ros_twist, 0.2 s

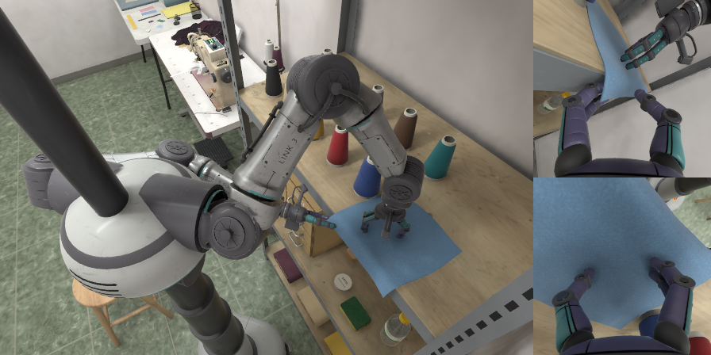R 181 -420 12, 0 0 -100, 2 100 0, 56, tips 0 -34 96, 8 33 96, -8 33 96. L 176 -314 1, -4 -99 -10, -61 -6 79, 25, tips 0 19 96, 8 -18 96, -8 -18 97. Camera -204 -333 613, 59 25 -77, 30 -95 -8

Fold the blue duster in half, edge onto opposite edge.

right_twist: {linear: {x: 0.000, y: 0.000, z: 0.000}, angular: {x: 0.00, y: 0.00, z: 0.00}}
right_gripper: {position: 0.057}
right_thumb: {thumb_x: 0.000, thumb_y: 0.000, thumb_z: 0.000}
right_index: {index_x: 0.000, index_y: 0.000, index_z: 0.000}
right_middle: {middle_x: 0.000, middle_y: 0.000, middle_z: 0.000}
left_twist: {linear: {x: 0.008, y: -0.004, z: 0.032}, angular: {x: 0.00, y: 0.54, z: 0.04}}
left_gripper: {position: 0.025}
left_thumb: {thumb_x: 0.000, thumb_y: 0.000, thumb_z: 0.000}
left_index: {index_x: 0.000, index_y: 0.000, index_z: 0.000}
left_middle: {middle_x: 0.000, middle_y: 0.000, middle_z: 0.000}
